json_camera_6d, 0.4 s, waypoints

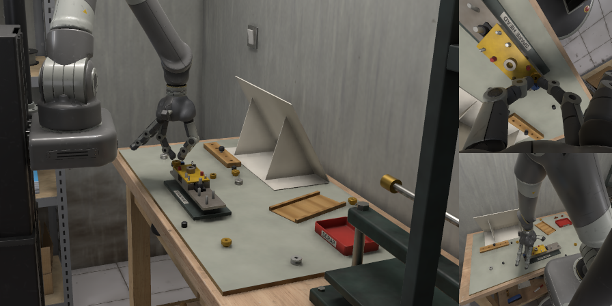R -156 -1 1819, -3 95 32, -95 -12 30, 5, tips 0 -15 176, 30 125 157, 0 13 178, -30 125 157. Base. Camera 707, 3 -95 -32
{"arm": {"position": [-0.156, -0.001, 1.819], "rotation": [-0.321, 0.291, -0.901, -0.947, -0.125, 0.296], "gripper": 0.005, "thumb": [0.000, -0.015, 0.176], "index": [0.030, 0.125, 0.157], "middle": [0.000, 0.013, 0.178], "ring": [-0.030, 0.125, 0.157]}, "base": [0.000, 0.000, 0.000]}

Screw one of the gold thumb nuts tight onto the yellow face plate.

{"arm": {"position": [-0.157, 0.002, 1.821], "rotation": [-0.326, 0.289, -0.900, -0.945, -0.127, 0.301], "gripper": 0.005, "thumb": [0.000, -0.015, 0.176], "index": [0.030, 0.124, 0.157], "middle": [0.000, 0.013, 0.178], "ring": [-0.030, 0.125, 0.157]}, "base": [0.000, 0.000, 0.000]}
